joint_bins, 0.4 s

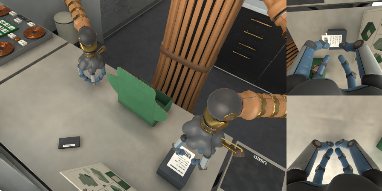R joints 71 74 -123 123 57 -73 14, 470 -307 42, 0 0 -100, 68 73 0, 14, tips 0 -16 178, 18 0 179, 0 17 179, -18 0 179. L joints 63 69 -90 112 70 -97 -90, 613 314 210, 0 0 -100, 75 66 0, 50, tips 0 35 179, 34 0 179, 0 -34 178, -34 0 179. Torso joints 515. Base. Camera 988 280 871, -56 -29 -78, -56 82 10

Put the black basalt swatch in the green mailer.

96 136 149 91 158 133 77 93 128 109 128 145 128 127 128 147 127 110 128 128 129 128 128 129 128 128 128 65 128 128 128 128 128 128 128 128 128 128 128 128 129 128 128 128
